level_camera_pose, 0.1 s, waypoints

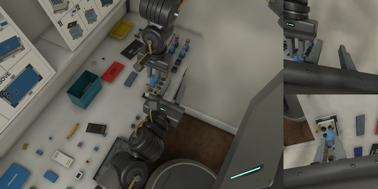R 56 598 438, 1 100 0, -89 1 46, 17. L 118 515 339, 46 -1 89, 89 0 -46, 40. Base. Camera 1585, 2 86 51, 100 -2 0
R514650359501600500411501546017 L529629335546499589589500454040 B500500500

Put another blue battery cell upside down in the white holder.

R514656359501600500411501545009 L529629334546500589589500454040
